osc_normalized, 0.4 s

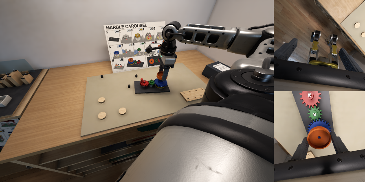R 309 -473 900, -1 0 -100, 75 -66 0, 57. L 317 129 1114, 0 0 -100, 0 -100 0, 110. Base. Head -46 46. Camera 96 -58 1229, 49 -50 -72, -72 -70 0

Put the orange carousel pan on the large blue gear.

[0.000, -0.001, -0.118, 0.000, 0.000, 0.000, 0.15, 0.000, 0.000, 0.000, 0.000, 0.000, 0.000, -1.00, 0.000, 0.000, 0.000, 0.000, 0.000]
